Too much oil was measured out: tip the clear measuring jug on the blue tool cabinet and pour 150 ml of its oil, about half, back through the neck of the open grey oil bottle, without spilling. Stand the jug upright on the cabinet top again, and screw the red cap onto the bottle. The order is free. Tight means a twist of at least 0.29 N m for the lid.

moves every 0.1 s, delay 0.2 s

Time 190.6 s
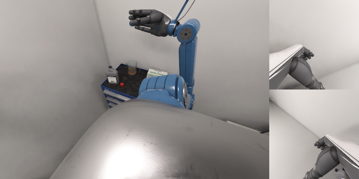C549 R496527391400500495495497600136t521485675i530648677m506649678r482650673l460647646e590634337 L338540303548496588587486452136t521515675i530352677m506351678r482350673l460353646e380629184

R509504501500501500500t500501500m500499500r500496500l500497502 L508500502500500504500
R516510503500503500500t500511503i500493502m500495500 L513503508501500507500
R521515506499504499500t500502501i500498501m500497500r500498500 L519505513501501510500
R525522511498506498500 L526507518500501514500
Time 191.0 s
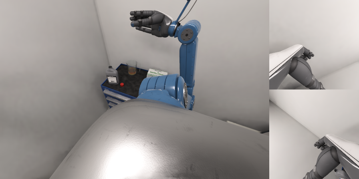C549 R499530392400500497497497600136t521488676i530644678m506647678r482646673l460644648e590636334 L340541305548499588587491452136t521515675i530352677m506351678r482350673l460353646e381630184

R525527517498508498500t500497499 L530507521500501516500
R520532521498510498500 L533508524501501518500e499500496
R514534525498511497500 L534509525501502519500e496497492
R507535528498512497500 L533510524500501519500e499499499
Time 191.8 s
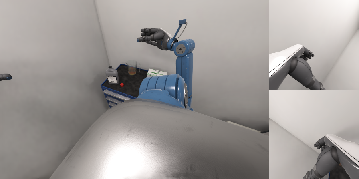C549 R511557415403507525525503597135t521488676i530645678m506645678r482646673l460643648e583648315 L366551325546523586579534449136t521515675i530352677m506351678r482350673l460353646e383632187

R497537533497514496500 L530509528500501518500e488486502
R496537532497514497500 L527510529500501518500
R496537530497515497500 L526510531501501518500e491487513
R495539526496516496500 L525510534501501519500e488482512
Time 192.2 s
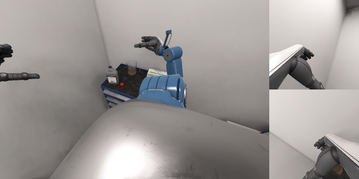C549 R510573430410513542542505590135t521488676i530645678m506645678r482646673l460643648e575654312 L378556338539535585565555448136t521515675i530352677m506351678r482350673l460353646e380629189

R492539520496516496500 L524510534501501519500e490483516
R490540513496517496500 L525510533500501519500e496488522
R488541507496518496500 L524511533500501518500
R486541503496518495500 L524510533501501518500
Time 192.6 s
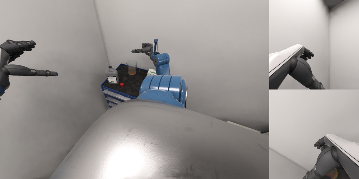C549 R508591441422520560562507578135t521488676i530645678m506645678r482646673l460643648e559662309 L388561353530544585547571447136t521515675i530352677m506351678r482350673l460353646e376622196

R484542501496518495500 L523511534501501519500
R483542500496519496500e428514475 L521511535500501519500
R483542500496519496500 L519511537500501519500
R483542501496518496500e441504478 L517510538501501518500
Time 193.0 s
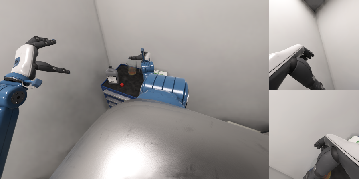C549 R504610443442528576580506559135t521488676i530645678m506645678r482645673l460643648e532669299 L397567368519550584524581446136t521515675i530352677m506351678r482350673l460353646e376618207

R483542501496518496500e466501486 L515510538501501518500
R485541501496518496500e485500495 L514510539501501519500
R486538501497517496500e491500503 L513510539501501519500
R487532502497514497500e495500509 L513511539500501519500e501472531
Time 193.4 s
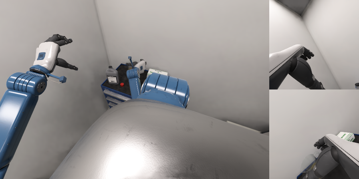C549 R499629444466536587593503536135t521488676i530645678m506645678r482645673l460643648e517670291 L403572385506553585500585447136t521515675i530351677m506351678r482350673l460353646e377609219

R489526502498511498500e499499513 L511511539500501519500e499466531
R493517501498508498500e502499513 L511510539501501518500e500462531
R497510500499505499500e504500512 L511510536501500517500e503464531
R499502499e503500509 L510508530501500515500e506470528
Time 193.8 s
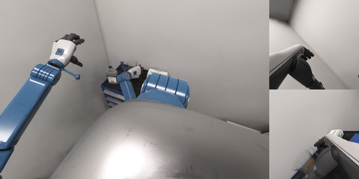C549 R495641445483540590598500519135t521488676i530645678m506645678r482645673l460643648e516670294 L407578402493553585476582447136t521515675i530351677m506351678r482350673l460353646e377596231

R500500499499500500500 L508505524500500512500
R501498498 L504503516500501508500
L503501509500501505500
hold
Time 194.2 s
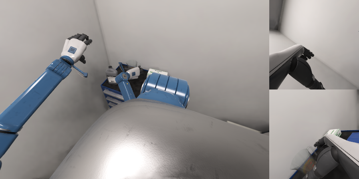C549 R494642445485541590599500517135t521488676i530645678m506645678r482645673l460643648e516670295 L411581413485550585461576448136t521515675i530351677m506351678r482350673l460353646e379586240

L500498499
hold
L501498499
hold
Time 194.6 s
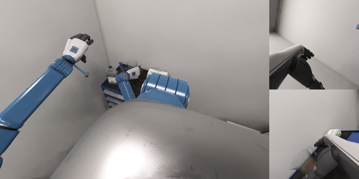C549 R494642445484541590599500517135t521488676i530645678m506645678r482645673l460643648e517670295 L410581414484550585459575448136t521515675i530351677m506351678r482350673l460353646e379586241

hold
R501498498 L501497497e500496502
Le500496501
L501497497
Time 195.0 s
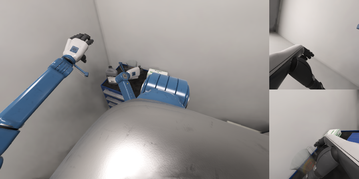C549 R494642445484541590599500517135t521488676i530645678m506645678r482645673l460643648e517670295 L411581414484550585459575448136t521515675i530351677m506351678r482350673l460353646e379585241

R501498498
hold
hold
R501500502501500500500e504500508
R500503506e511500513
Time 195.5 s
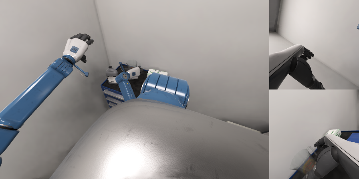C549 R495642445484541590599500517135t521488676i530645678m506645678r482645673l460643648e517670295 L411581414484550585459575448136t521515675i530351677m506351678r482350673l460353646e379585241

R500508514502501500500e518499521
R499511520503501501500e523496528 L501498498
R499515525503500501500e529494535
R498516527502500500500e530492539
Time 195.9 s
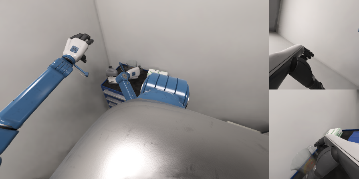C549 R494645451485538591599500516135t521488676i530645678m506645678r482645673l460643648e524670302 L411581414484550585459575448136t521515675i530351677m506351678r482350673l460353646e379585241

R498515527501500500500e517492534
R498514525e502494524
R497513521500499500500e494496518
R497511518
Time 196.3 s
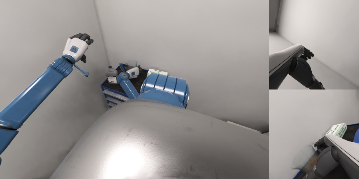C550 R493653463486535592599500515135t521488676i530645678m506645678r482645673l460643648e532667314 L411581414484550585459575448136t521515675i530351677m506351678r482350673l460353646e379585240

R498509515e485499509
R499507512e483500506
R499505507e489499506
R499502504
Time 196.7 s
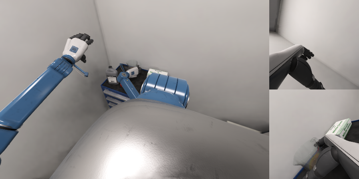C549 R492657470485535592599500516135t521488676i530645678m506645678r482645673l460643648e528666318 L411581414484550585459575448136t521515675i530351677m506351678r482350673l460353646e379585240

hold
R500499500i500499500
hold
hold
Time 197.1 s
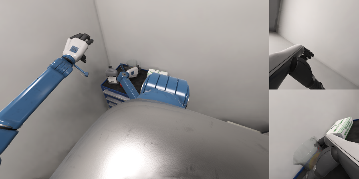C549 R492658472485536592599500516135t521488676i530645678m506645678r482645673l460643648e527666319 L411581414484550585459575448136t521515675i530351677m506351678r482350673l460353646e379585240

hold
hold
R500498498
R500497498
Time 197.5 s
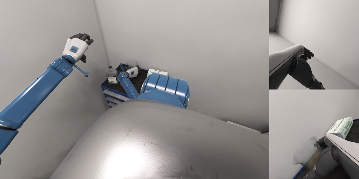C549 R492659472485536592599500516135t521488676i530644678m506645678r482645673l460643648e527666319 L411581414484550585459575448136t521515675i530351677m506351678r482350673l460353646e379585240

hold
hold
hold
Rt503513501i500501500m500484501r500486502l500487506
Rt504529504m499484501r498484502l496486506
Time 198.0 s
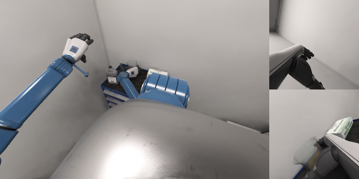C549 R492658472485536592599500516135t521488676i530645678m506645678r482645673l460643648e527666318 L411581414484550585459575448136t521515675i530351677m506351678r482350673l460353646e379585240

Rt503533504m498489503r495483502l496485506
Rt502531502i501500500m496493504r495485501l497485504
Rt500532501i501484504m494493503r495484500l498485504
Rt497532501m495492503r496483500l498485503
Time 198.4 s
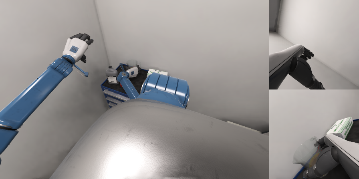C549 R491658472485536592599499516115t526505680i530648677m503636681r478631675l456623656e527666319 L411581414484550585459575448136t521515675i530351677m506351678r482350673l460353646e379585240

Ri502484504m497489502r496483500l499485502
Rt497535500i502490502m499491501r498483500l500485501
Ri502492502m499493501l500485501
Rl500485501
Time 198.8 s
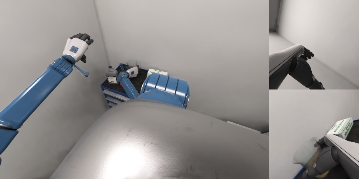C549 R492658472486535592599498516112t527502680i529640679m498632684r472625675l454610659e527666319 L411581414484550585459575448136t521515675i530351677m506351678r482350673l460353646e379585241

R499501498t493537500m499493501r501487499l500485500
hold
R500500498
R500498499
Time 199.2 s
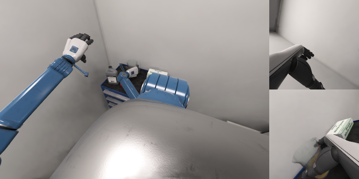C549 R492658472486535592599498516112t529502680i529640679m497630684r472623675l452606659e527666319 L410581414484550585459575448136t521515675i530351677m506351678r482350673l460353646e379585241

R500494499
R500487498
R500479498
R500470495501500500500e498497509
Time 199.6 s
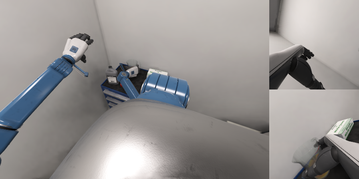C550 R492656472485536592599499516112t529501679i529640679m496630684r470622675l451605659e527666319 L411581414484550585459575448136t521515675i530351677m506351678r482350673l460353646e379585240

R501465492501499498500e503497508
R500464487501496495500e509498504
R498465482502494493500e515499500
R496467475503493490500e523499496
